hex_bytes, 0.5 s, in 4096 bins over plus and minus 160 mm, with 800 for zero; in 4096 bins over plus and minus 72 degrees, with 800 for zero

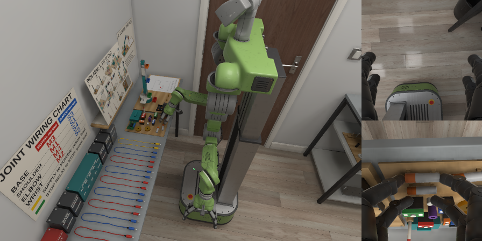R -82 1067 1081, -40 91 7, -16 0 -99, 46, tips 18 -30 147, 18 32 147, -18 21 145, -18 -22 145. L 133 1060 395, -8 94 -34, -97 0 24, 126, tips 18 74 147, 18 -74 147, -18 -74 147, -18 74 147. Base. Camera 1082, 3 71 71, 100 -4 0

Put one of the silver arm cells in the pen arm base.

7B378474579982D63DC208008197FE8007E47F68007F27FE80080F7F9800800800800800800000800800800800800800800800800800800800800800800
